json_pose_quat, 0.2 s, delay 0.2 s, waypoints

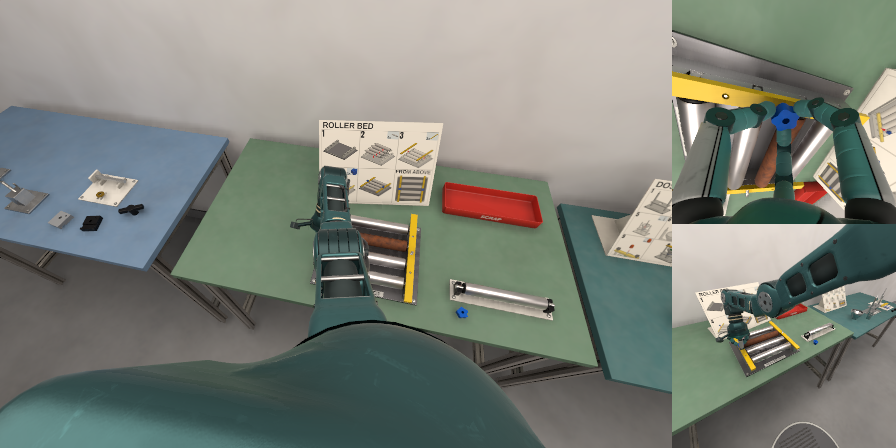R 535 221 86, 21 0 -98, 98 -2 21, 25, tips 0 -20 152, 19 11 152, -18 10 152. Base. Camera 96 27 861, 52 21 -83, 37 -93 0
{"arm": {"position": [0.535, 0.221, 0.086], "rotation": [0.074, 0.709, 0.697, 0.076], "gripper": 0.025, "thumb": [0.000, -0.020, 0.152], "index": [0.019, 0.011, 0.152], "middle": [-0.018, 0.010, 0.152]}, "base": [0.000, 0.000, 0.000]}

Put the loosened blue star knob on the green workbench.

{"arm": {"position": [0.536, 0.222, 0.086], "rotation": [0.057, 0.508, 0.855, 0.091], "gripper": 0.022, "thumb": [0.000, 0.012, 0.132], "index": [-0.021, -0.012, 0.118], "middle": [0.019, -0.011, 0.121]}, "base": [0.000, 0.000, -0.001]}
